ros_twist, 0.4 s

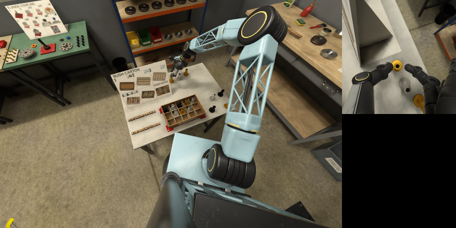R 759 377 116, -4 47 -88, 98 17 5, 29, tips 0 -27 176, 30 125 157, 0 25 178, -30 125 157. Base. Head 13 65. Camera 0 217 887, 42 9 -90, 22 -98 0

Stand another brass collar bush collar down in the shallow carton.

twist: {linear: {x: 0.004, y: 0.002, z: -0.005}, angular: {x: 0.00, y: 0.00, z: 0.00}}
gripper: {position: 0.029}
thumb: {thumb_x: 0.000, thumb_y: 0.000, thumb_z: 0.000}
index: {index_x: 0.000, index_y: 0.000, index_z: 0.000}
middle: {middle_x: 0.000, middle_y: 0.000, middle_z: 0.000}
ring: {ring_x: 0.000, ring_y: 0.000, ring_z: 0.000}
cmd_vel: {linear: {x: 0.000, y: 0.000}, angular: {z: 0.000}}
head: {pan: 0.00, tilt: 0.00}
